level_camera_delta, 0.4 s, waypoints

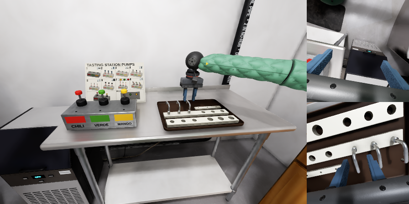R 206 300 621, 0 100 -3, -100 0 -9, 40. L -555 142 278, 0 100 0, -99 0 -10, 110. Base. Head -6 27. Camera 1343, 0 46 89, 100 0 0

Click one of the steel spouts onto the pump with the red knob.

R509504501500498500500 L500500500500500500500 B500501501 E501500
